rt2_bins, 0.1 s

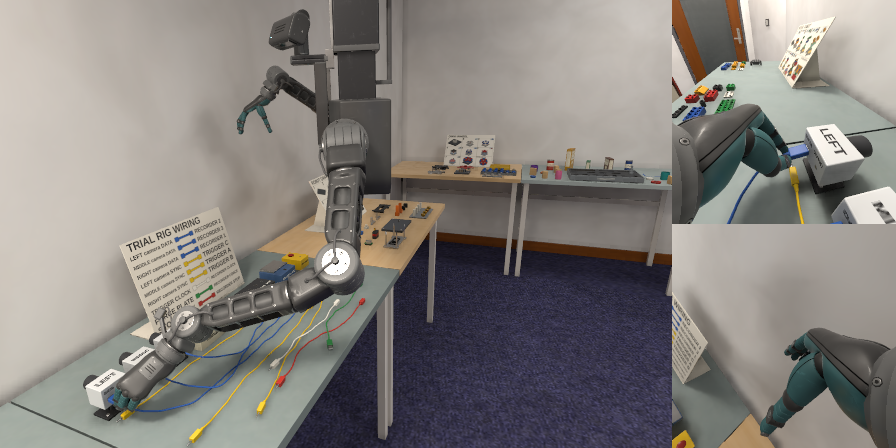R 396 -351 550, 0 0 -100, 100 0 0, 96, tips 15 -12 123, 21 106 124, 4 106 125, -13 107 122. L 536 577 52, 55 -12 -83, -30 -95 -6, 0, tips 14 -40 123, 16 -56 126, 6 -43 68, -10 -40 60. Base. Camera 26 1303 681, 4 -95 -30, -100 -3 -4

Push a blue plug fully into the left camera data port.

0 128 128 128 128 128 128 0 128 128 128 128 128 128 128 128 128 128 128 128 126 130 128 128 128 128 255 128 128 128 128 128 128 128 128 127 128 127 127 128 128 128
